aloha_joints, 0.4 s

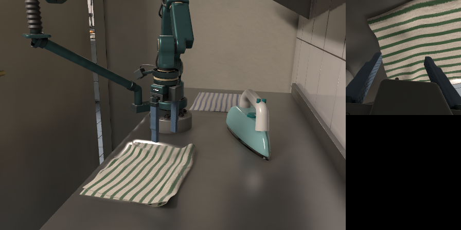R joints 25 15 119 -1 48 -47, 190 -140 69, -4 0 -100, 38 -92 -1, 75. Camera 867 -557 379, -80 52 -31, 55 84 0
[0.445, 0.270, 2.069, -0.025, 0.832, -0.819, 0.94]

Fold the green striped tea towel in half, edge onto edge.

[0.276, 0.380, 1.908, 0.003, 0.850, -1.006, 1.00]
